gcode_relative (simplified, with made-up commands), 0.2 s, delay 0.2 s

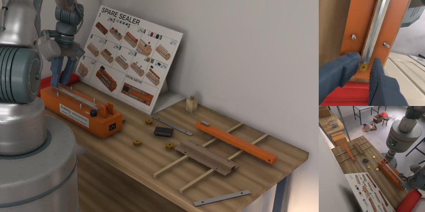R 386 435 93, -27 -1 -96, -95 -13 27, 21. Base. Camera -418 -1043 895, 58 67 -47, 77 -64 4

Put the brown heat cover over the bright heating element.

G91 G1 X5.4 Y-41.1 Z-0.5 A-0.2 B-0.1 C0.0 S21.1
